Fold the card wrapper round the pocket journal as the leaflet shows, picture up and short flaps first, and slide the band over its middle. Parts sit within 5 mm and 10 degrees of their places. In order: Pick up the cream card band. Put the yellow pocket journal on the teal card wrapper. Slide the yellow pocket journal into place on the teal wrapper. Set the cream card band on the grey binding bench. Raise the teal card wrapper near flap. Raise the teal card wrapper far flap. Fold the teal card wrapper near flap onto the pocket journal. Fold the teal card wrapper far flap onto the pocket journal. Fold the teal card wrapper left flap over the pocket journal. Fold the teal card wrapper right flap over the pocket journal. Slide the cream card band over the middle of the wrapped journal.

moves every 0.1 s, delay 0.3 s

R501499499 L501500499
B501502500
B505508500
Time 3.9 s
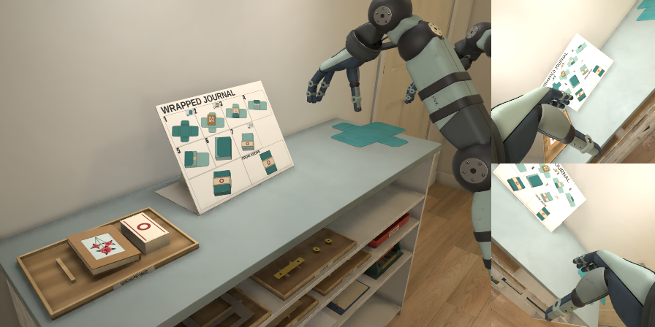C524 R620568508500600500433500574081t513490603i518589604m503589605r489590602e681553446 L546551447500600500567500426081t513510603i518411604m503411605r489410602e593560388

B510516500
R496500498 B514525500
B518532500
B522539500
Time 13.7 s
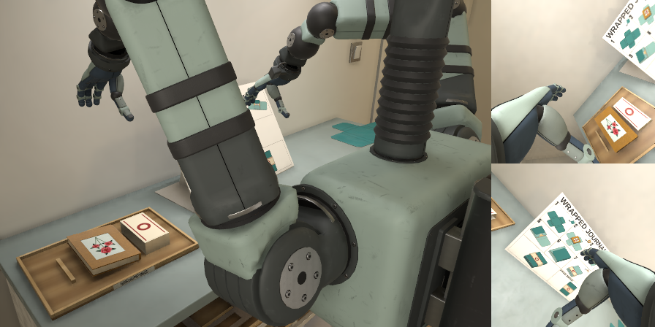C524 R511568483500600500433500574081t513469589i517610590m503611591r489611588e594510454 L438552423500600500571500429081t512531589i518390590m503389591r489389588e479495338

R470508479 L481507492500484501500
R471508480 L481507491500484501500
R471508480 L482506492501484500500
R471508480 L482506492501483500500
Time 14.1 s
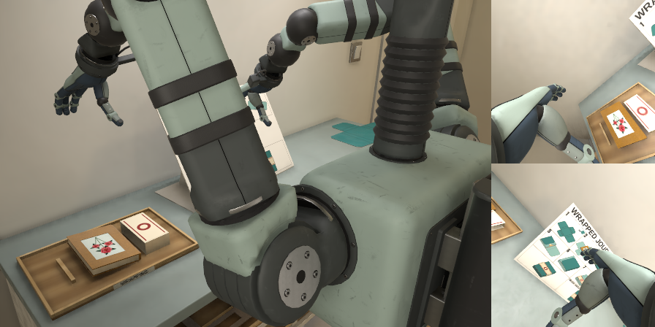C524 R499572476500600500433500574081t513469589i517610590m503611591r489611588e583507452 L430554420501600500584499446081t512531589i518390590m503389591r489389588e479495342

R471507480e468504494 L482506491500484501500
R471507480 L482507491499484501500
R472508480 L484507492500484500500
R472508480 L487509493500484501500
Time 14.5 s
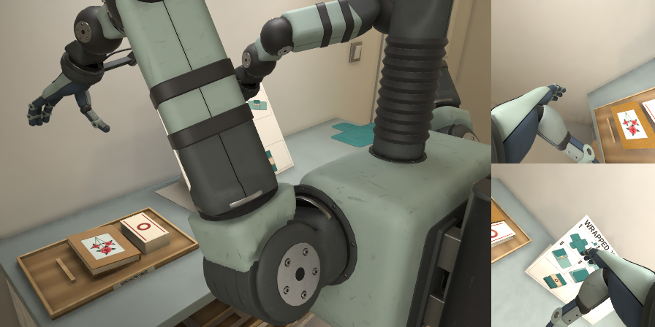C524 R486575467500600500433500574081t513469589i517610590m503611591r489611588e570506448 L422557417500600500595500468081t512531589i518390590m503389591r489389588e478497347

R472508480 L489511494500484502500
R472510481 L492512495499485502500
R475513484 L494513495499485502500
R477518486 L494514496499484502500
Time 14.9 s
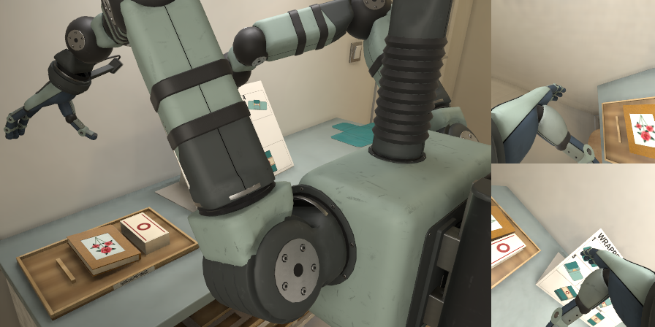C524 R473579459500600500433500574081t513469589i517610590m503611591r489611588e556508444 L414561414499600500600501492081t512531589i518390590m503389591r489389588e477499354

R479522488 L494514496499484502500
R480525489 L494514496500484503500
R481526489 L494514496500484503500
R481526489 L494513496499484502500
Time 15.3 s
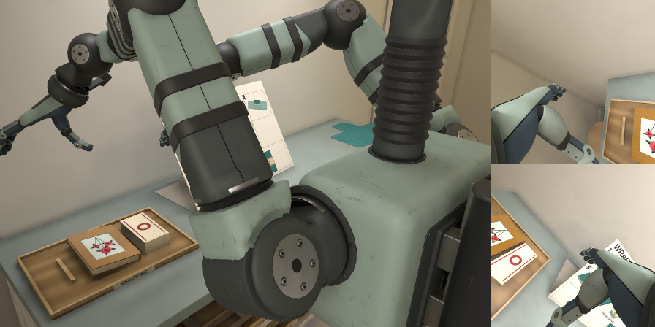C524 R462586452500600500433500574081t513469589i517610590m503611591r489611588e544512438 L411567412497600498599503515081t512531589i518390590m503389591r489389588e476502362

R480527489 L494513496499484502500
R480529490e475528494 L494513496499484502500
R480529490 L494514496499484502500
R482527490 L494514497500485502500e500522524
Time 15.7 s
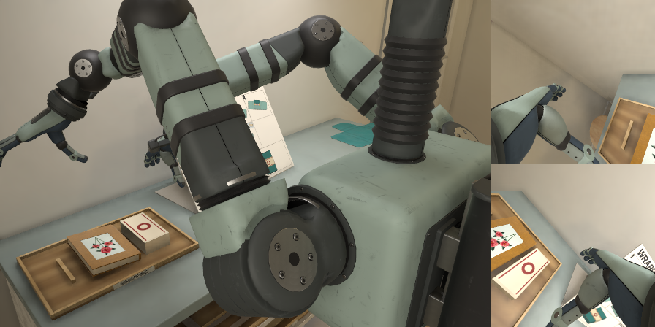C524 R452599447500600500433501574081t513469589i517610590m503611591r489611588e531522433 L407574410494600496591507541081t512531589i518390590m503389591r489389588e475510373

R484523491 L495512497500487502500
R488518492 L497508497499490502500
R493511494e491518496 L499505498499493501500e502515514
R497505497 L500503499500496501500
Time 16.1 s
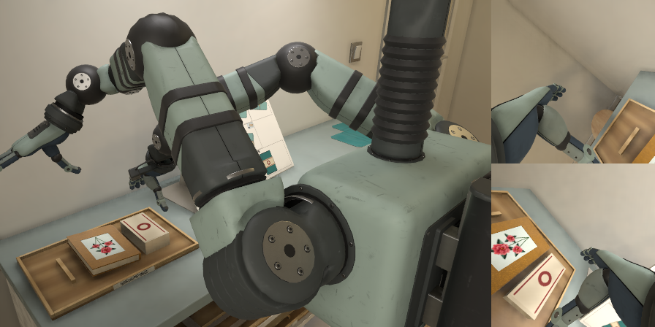C524 R444609443501600500433501574081t513469589i517610590m503611591r489611588e524531430 L404579409493600494581509558081t512531589i518390590m503389591r489389588e474516380

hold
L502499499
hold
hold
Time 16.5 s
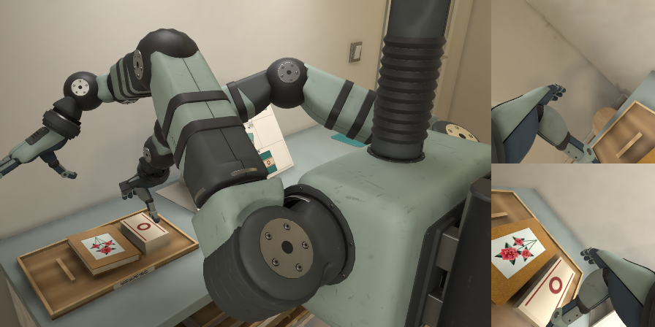C524 R441614442500600500433500574081t513469589i517610590m503611591r489611588e520537428 L403582409492599493575511565081t512531589i518390590m503389591r489389588e475521385

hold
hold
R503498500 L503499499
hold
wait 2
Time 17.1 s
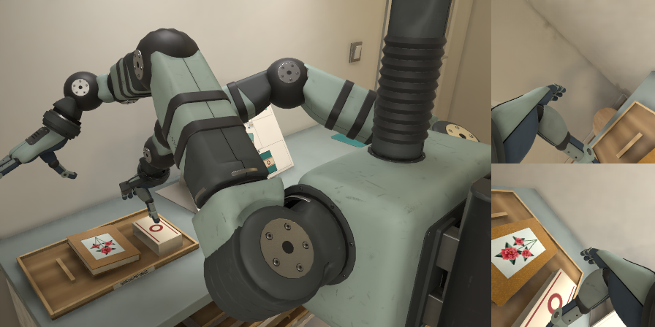C524 R441614442500600500433500574081t513469589i517610590m503611591r489611588e520537428 L403582409492599493575511565081t512531589i518390590m503389591r489389588e475521385

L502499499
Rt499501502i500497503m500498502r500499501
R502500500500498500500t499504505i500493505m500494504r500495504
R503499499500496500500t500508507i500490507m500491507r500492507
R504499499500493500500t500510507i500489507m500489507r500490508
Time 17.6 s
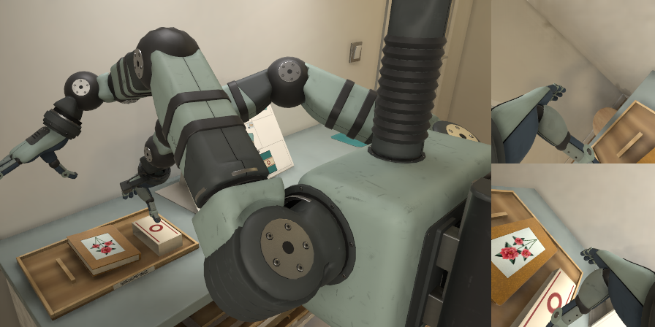C524 R441614442500600500433500574081t513469589i517610590m503611591r489611588e520537428 L403582408492599493575511565081t512531589i518390590m503389591r489389588e475521384

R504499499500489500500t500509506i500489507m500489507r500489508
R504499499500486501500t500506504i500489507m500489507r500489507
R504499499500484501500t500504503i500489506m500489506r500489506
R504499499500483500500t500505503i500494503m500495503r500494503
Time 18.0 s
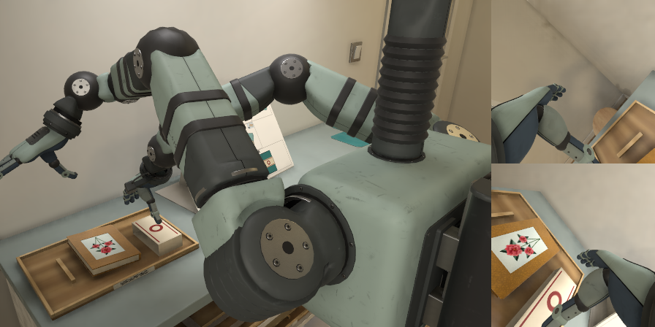C524 R442614441501600500427500569081t513478596i517599598m503600599r489602595e521536430 L403582408492599493575511565081t512531589i518390590m503389591r489389588e475521384

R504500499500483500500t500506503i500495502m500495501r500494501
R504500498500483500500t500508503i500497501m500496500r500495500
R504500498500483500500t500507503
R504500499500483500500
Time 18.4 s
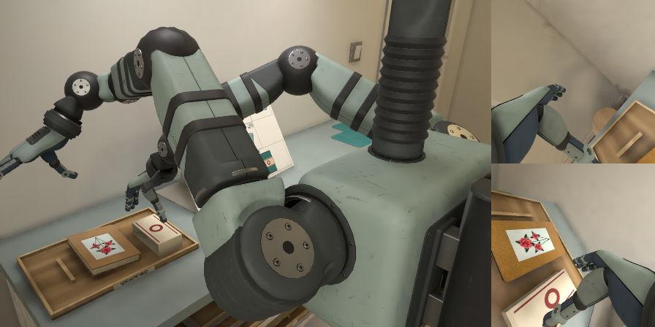C524 R443614441500600500413500549081t512484601i517588605m503590605r489591602e525533436 L403582409492599493575511565081t512531589i518390590m503389591r489389588e475521384

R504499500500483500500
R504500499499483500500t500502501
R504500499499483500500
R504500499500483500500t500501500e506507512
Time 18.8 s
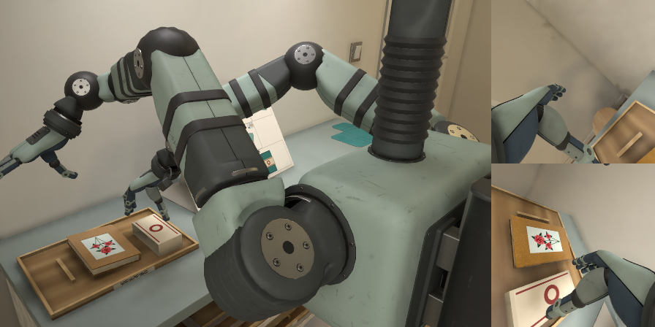C524 R444614440500600501403500526081t512492604i517586605m503586605r489586602e529532441 L403582408492599493575511565081t512531589i518390590m503389591r489389588e475521384

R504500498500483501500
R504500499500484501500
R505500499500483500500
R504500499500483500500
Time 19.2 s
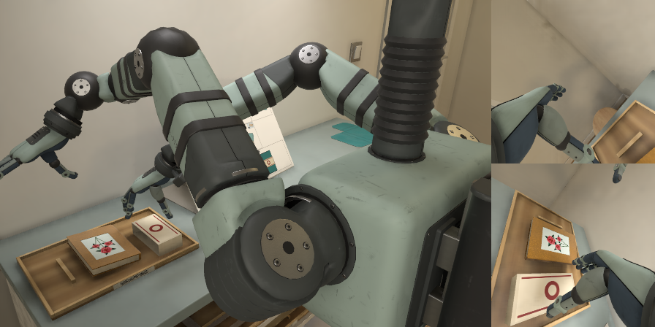C524 R445614440500600500400500501080t512493604i517586605m503586605r489586602e532533446 L403582408492599493575511565081t512531589i518390590m503389591r489389588e475521384

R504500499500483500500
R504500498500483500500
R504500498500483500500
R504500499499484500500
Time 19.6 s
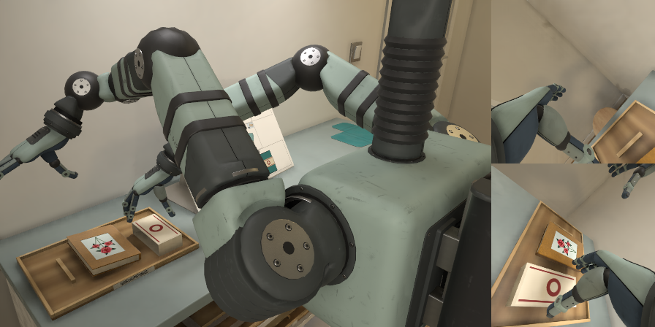C524 R447615440500600501404500472080t512493604i517586605m503586605r489586602e534535449 L403581409492599493575511565081t512531589i518390590m503389591r489389588e475521384

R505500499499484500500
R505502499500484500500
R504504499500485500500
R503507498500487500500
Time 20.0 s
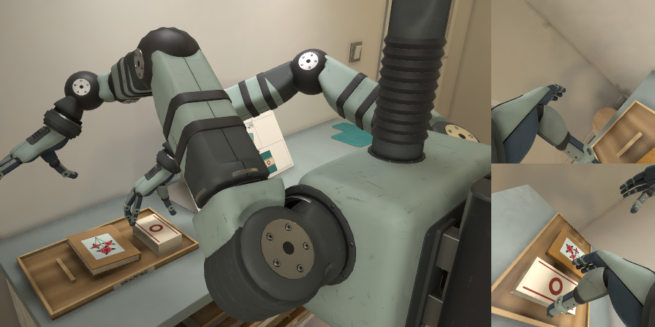C524 R448615439500600500412500452080t512494604i517586605m503586605r489586602e534536450 L403581409492599493575511565081t512531589i518390590m503389591r489389588e475521384

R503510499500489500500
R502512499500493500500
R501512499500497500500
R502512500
